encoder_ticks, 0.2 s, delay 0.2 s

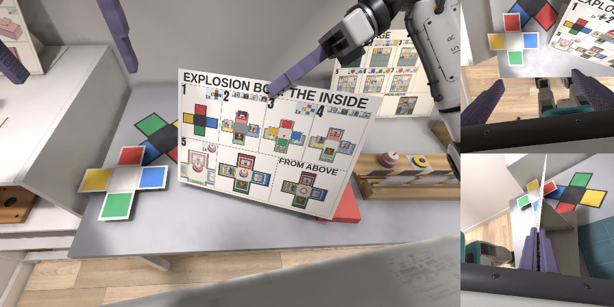R joints 53 43 -24 92 -75 98 -9, 478 -165 306, -2 77 -64, 77 -40 -50, 3. L joints 114 31 -75 91 -67 115 -112, 417 143 423, 0 0 -100, 0 -100 0, 128. Torso joints 406. Base. Head -10 54. Camera 142 -13 565, 58 -10 -81, -17 -98 0
2649,2539,1778,3099,1199,3159,1943,3,3343,2402,1191,3086,1287,3359,775,128,406,0,0,2048,1935,2661

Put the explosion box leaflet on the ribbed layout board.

2687,2562,1786,2956,1149,3125,1913,0,3344,2402,1191,3086,1288,3359,776,128,406,0,0,2048,1935,2660
